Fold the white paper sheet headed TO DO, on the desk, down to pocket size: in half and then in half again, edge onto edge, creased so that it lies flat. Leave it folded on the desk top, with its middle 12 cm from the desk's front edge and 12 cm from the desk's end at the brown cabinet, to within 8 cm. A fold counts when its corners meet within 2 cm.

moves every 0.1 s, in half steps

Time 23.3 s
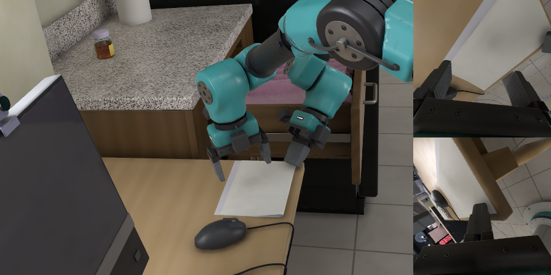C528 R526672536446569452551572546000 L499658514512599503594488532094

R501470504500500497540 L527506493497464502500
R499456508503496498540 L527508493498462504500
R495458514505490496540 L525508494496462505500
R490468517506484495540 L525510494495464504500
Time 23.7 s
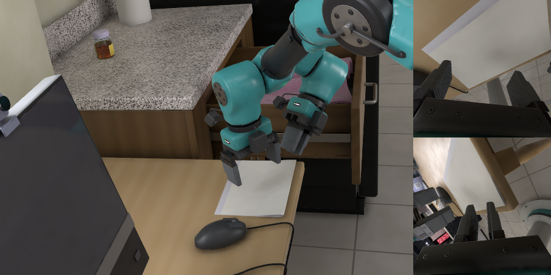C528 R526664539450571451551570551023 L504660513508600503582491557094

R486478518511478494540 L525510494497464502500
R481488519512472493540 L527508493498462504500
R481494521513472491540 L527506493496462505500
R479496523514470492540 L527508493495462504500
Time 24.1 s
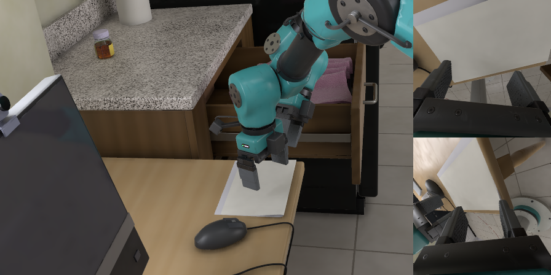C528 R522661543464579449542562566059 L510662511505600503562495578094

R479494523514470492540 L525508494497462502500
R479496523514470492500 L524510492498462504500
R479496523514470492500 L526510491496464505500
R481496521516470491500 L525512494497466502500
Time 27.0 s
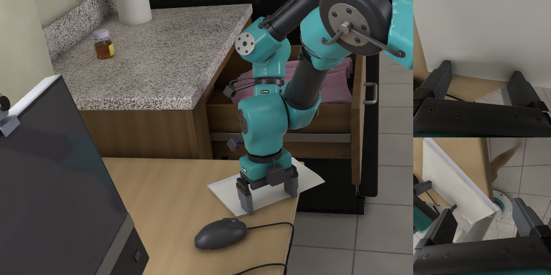C528 R516659551489588455522547586094 L509674503500600500592500540094

L479504495500540500500
L479504495499540498500
L480504497499538498500
L480506500500538500500
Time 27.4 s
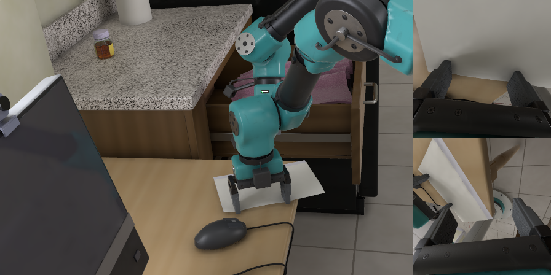C528 R516659551489588455522547586094 L505674502500600500599500512094

L481506501500540500500
L482504503499540498500
L484504505499540498500
L486506505500536500500
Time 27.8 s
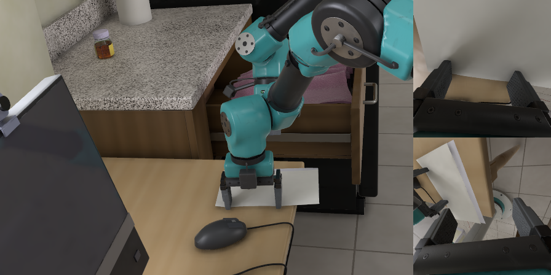C528 R516659551489588455522547586094 L501674503500600500598500482094

L492506503500522500500
hold
hold
hold
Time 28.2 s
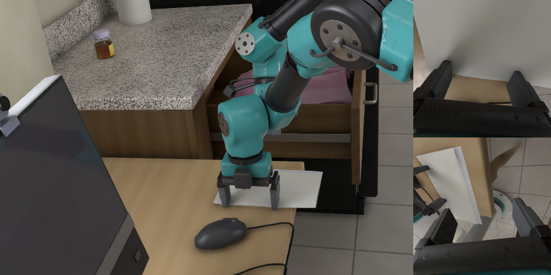C528 R516659551489588455522547586094 L500674503500600501596500473094

R493510490 L500494500
R483522480 L503480500498502501490
R482526476 L521458502501502512490
R485524479 L544446502507500522479
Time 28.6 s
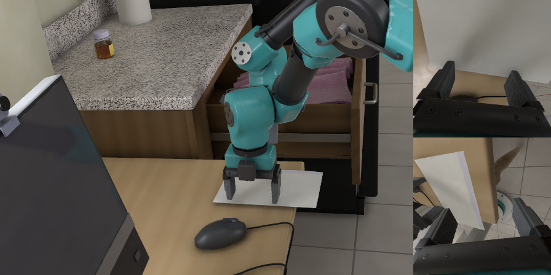C528 R513663547489588455522547586094 L503667504494600501596506473084

R488526484 L561452505509498528500
R491530487 L569470509509498528500
R494530492 L576478511507498527500
R495530494 L574482513508498524500
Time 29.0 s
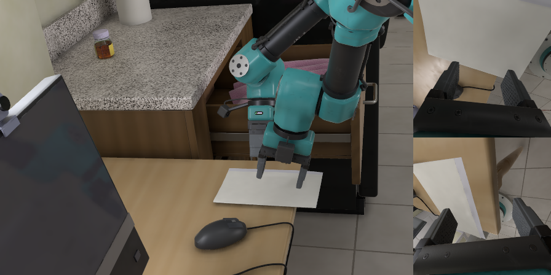C528 R511670544489588455522547586094 L518661506473596506593528475071

R499526496 L573488511509498526500
L565494507509498528500
L558500504510500530500
L544510502511500532500
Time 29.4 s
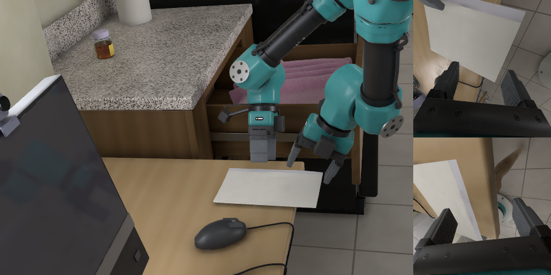C528 R511672544489588455522547586094 L532660507453588512585548478071

L533518498509500533500
L526522495509500533500
L525522494511500534500
L525522494511500534500
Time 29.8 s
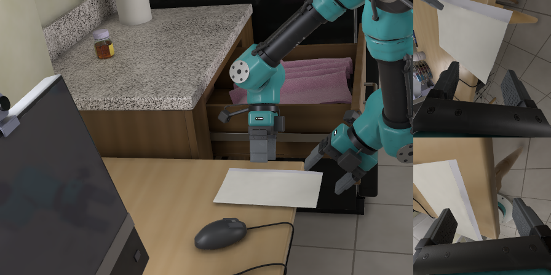C528 R511672544489588455522547586094 L538664506432572517569570482071

L522516496507500527500
L510508497505500514500
L502502499
hold
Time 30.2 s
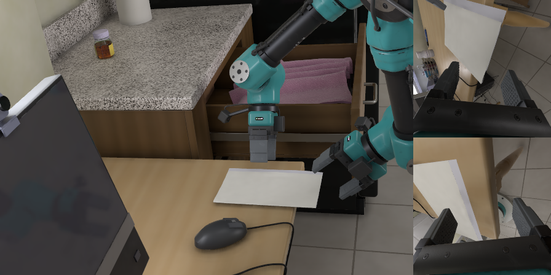C528 R511672544489588455522547586094 L540666505426564519563577485071

hold
R501502504 L485510503
R503504510 L473518507
L467522509
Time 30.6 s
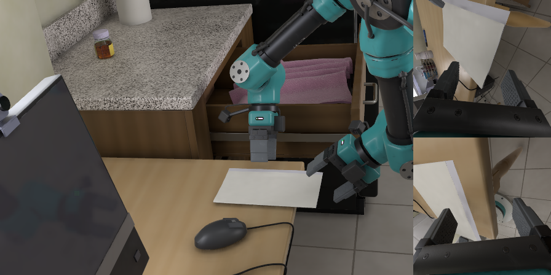C528 R511673545489588455522547586094 L537668506426564519563576485071

L467520509
L466522508
L472522509
L482512506
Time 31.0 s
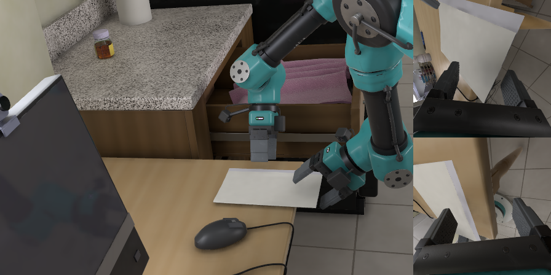C528 R511673545489588455522547586094 L530673508426565519563576485071

hold
L500500500
L500500500500500500460
L500500500500500500460
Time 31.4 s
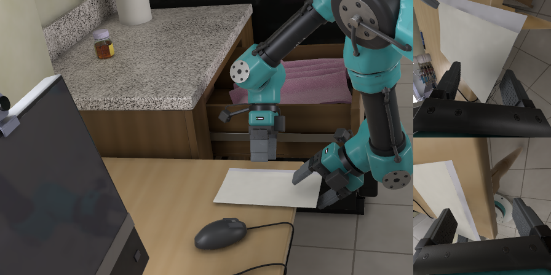C528 R511673545489588455522547586094 L530673508426565519563576485062

L500500500500500500460
L500500500500500500460
L500500500500500500460
L500500500500500500460
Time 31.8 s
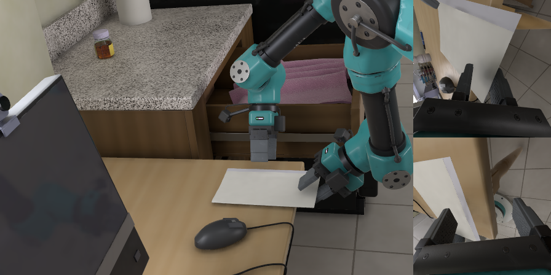C528 R511673545489588455522547586094 L530673508426565519563576485026

hold
hold
hold
hold
